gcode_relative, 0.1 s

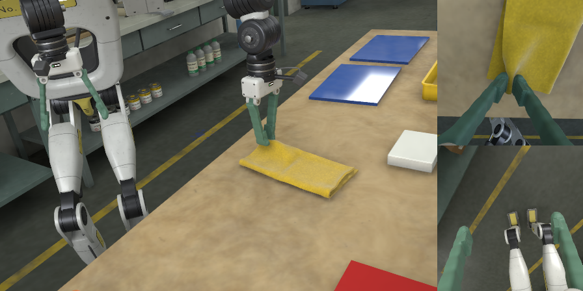R 428 71 963, 0 0 -100, 0 -100 0, 124. L 520 504 859, 3 -3 -100, 64 -77 4, 7. Camera 1435 287 1349, -88 10 -47, 18 98 -13

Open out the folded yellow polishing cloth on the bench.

T2 G91 G1 X3.6 Y-3.9 Z10.0 A-0.7 B-0.2 C0.0 S0.0
